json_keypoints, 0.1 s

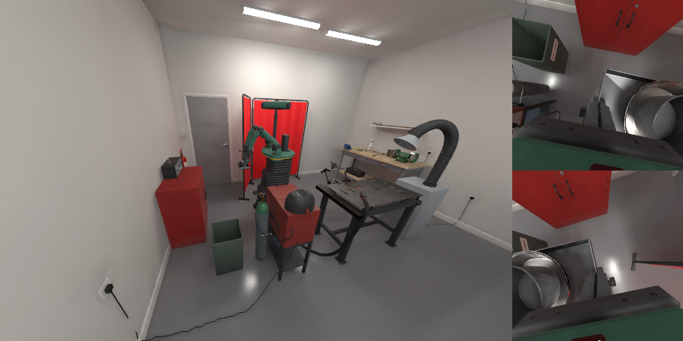R 500 -126 95, 25 0 -97, 0 -100 0, 3. L 501 121 97, 26 1 -96, 0 -100 -1, 3. Base. Camera 778 1969 850, -22 -90 -39, -97 23 2
{"right": {"points": [469.7, -126.3, 211.4, 500.0, -114.7, 95.3, 500.0, -137.5, 95.2]}, "left": {"points": [469.4, 120.0, 213.1, 501.0, 109.5, 97.3, 500.9, 132.2, 97.4]}, "base": [0.0, 0.0, 0.000]}

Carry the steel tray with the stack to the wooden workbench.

{"right": {"points": [470.0, -122.9, 213.0, 501.2, -112.7, 97.1, 501.1, -133.0, 97.1]}, "left": {"points": [469.7, 118.1, 215.3, 500.9, 108.0, 99.5, 500.9, 128.2, 99.5]}, "base": [-51.1, -10.7, 0.000]}
